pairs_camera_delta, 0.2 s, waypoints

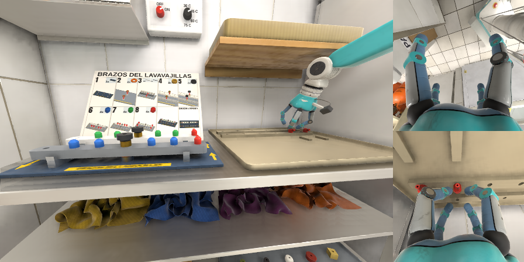R 400 -29 552, -10 83 56, -77 -42 48, 36, tips 0 -25 123, 24 0 123, 0 25 123, -25 0 123. L -404 30 -101, 0 98 20, 83 -11 55, 126, tips 0 73 123, 73 0 123, 0 -73 123, -73 0 123. Base. Head -34 12. Camera 135, 0 -98 -20

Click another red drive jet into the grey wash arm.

R: position x=+0 y=+0 z=+0 rotation rx=-0.3 ry=+0.3 rz=-0.3 grip=+1 thumb thumb_x=+0 thumb_y=+0 thumb_z=+0 index index_x=+1 index_y=+0 index_z=+0 middle middle_x=+0 middle_y=+0 middle_z=+0 ring ring_x=+0 ring_y=+0 ring_z=+0 | L: position x=+0 y=+0 z=+0 rotation rx=+0.2 ry=+0.0 rz=+0.1 | base forward=+0 left=+0 turn_left=+0.0 | head pan=+0.8 tilt=+0.3
